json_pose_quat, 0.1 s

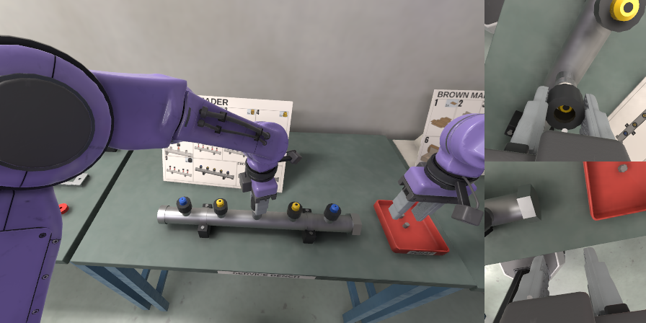R 417 -336 192, 0 0 -100, 0 -100 0, 40. L 456 -9 131, 0 0 -100, 95 32 0, 37. Base. Head 5 46. Camera 130 6 621, 69 6 -72, 8 -100 0
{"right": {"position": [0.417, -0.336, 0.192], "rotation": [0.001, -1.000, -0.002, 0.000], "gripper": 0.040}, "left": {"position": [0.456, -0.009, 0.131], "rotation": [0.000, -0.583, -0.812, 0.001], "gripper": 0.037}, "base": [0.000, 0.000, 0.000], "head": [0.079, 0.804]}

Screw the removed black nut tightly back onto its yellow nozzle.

{"left": {"position": [0.457, -0.010, 0.122], "gripper": 0.000}}
